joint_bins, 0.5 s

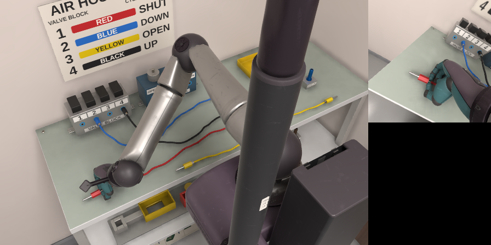R joints 0 85 55 114 36 -67 -41, 393 331 -4, -1 24 -97, 100 5 0, 1, tips 17 34 106, 19 57 108, 6 43 74, -10 41 66, -21 39 60. Torso joints 826. Base. Camera -266 365 964, 60 -30 -74, -47 -88 -3

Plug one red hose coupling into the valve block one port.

128 128 128 128 128 128 128 2 128 131 127 129 125 127 128 128 123 128 128 124 128 129 124 128 128 128 128
